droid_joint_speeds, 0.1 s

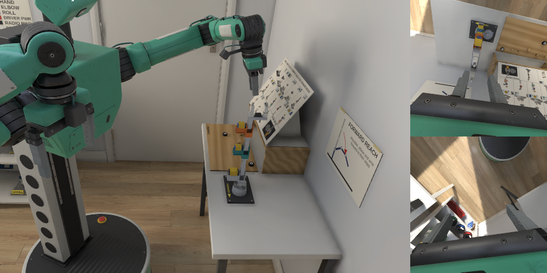R joints 136 69 -96 116 -58 115 -126, 399 -361 524, 1 0 -100, 0 100 0, 110. L joints 113 48 -89 98 96 -102 76, 604 282 463, 19 8 -98, -44 90 -1, 38. Torso joints 595. Base. Camera 822 -742 903, -30 79 -53, 92 39 6

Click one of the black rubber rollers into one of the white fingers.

[0.00, 0.01, 0.00, 0.00, -0.01, 0.00, -0.01, 0.00, -0.21, 0.43, -0.04, 0.27, -0.19, 0.16, -0.18, 0.66, 0.000, 0.000, 0.000, 0.00]
